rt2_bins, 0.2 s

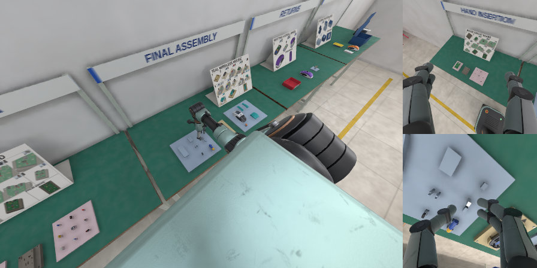R 482 -390 53, -8 -6 -99, 55 -84 1, 38, tips 0 -34 146, 12 21 147, -12 21 147. L 306 378 700, 63 38 -68, 39 -91 -14, 126, tips 0 75 145, 12 -74 147, -12 -74 147. Base. Head -42 56. Camera 105 -47 814, 42 -38 -83, -67 -74 0

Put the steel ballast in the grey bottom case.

0 128 129 124 128 129 127 205 128 133 128 128 125 128 128 125 128 128 128 128 128 128 128 0 128 128 128 128 128 128 128 128 128 128 128 128 128 128
